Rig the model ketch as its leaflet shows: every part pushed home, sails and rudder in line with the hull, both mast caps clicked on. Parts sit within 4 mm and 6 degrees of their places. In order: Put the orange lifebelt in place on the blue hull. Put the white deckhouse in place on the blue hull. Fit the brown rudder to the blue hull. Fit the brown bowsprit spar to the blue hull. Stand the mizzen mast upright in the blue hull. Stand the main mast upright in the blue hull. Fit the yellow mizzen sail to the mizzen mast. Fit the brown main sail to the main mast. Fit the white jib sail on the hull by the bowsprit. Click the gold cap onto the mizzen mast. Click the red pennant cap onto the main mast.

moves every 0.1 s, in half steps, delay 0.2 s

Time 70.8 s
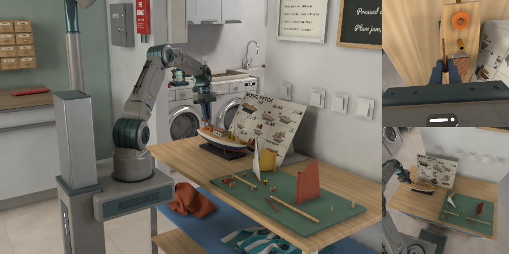C517 R521630724513598482582500557011e469547663

R475540576
R485544550
R492544527
R498528508
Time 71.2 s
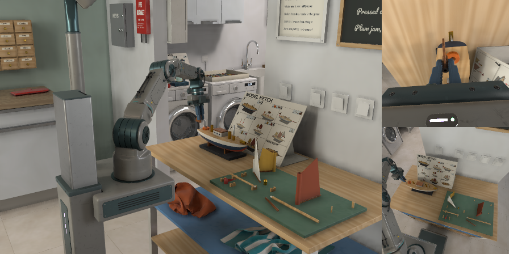C517 R514638745513597482582500558011e470569676

R499510502
hold
hold
hold
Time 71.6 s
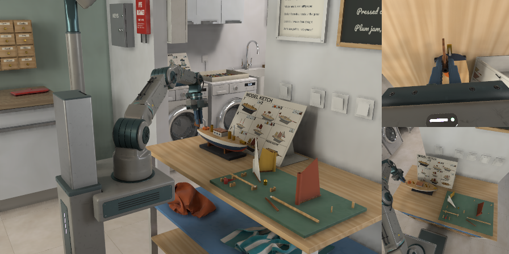C517 R513643747513598482582500558011e471571677

R502500501
R506500502502498501500
R507502504
R507502504
R507502504500498500500
